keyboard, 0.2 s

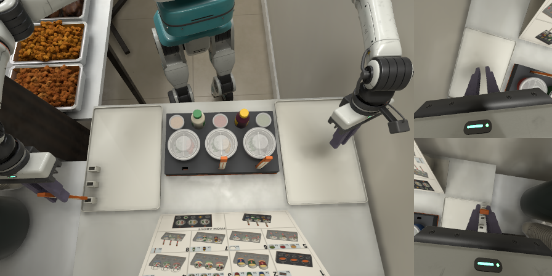R -388 595 31, 1 94 -35, -100 0 -3, 17. L 366 639 185, 11 97 -23, -90 0 -44, 16. Camera 807, -2 96 30, 100 2 0

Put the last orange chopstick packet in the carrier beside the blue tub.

R> d35 r17 w12 x5
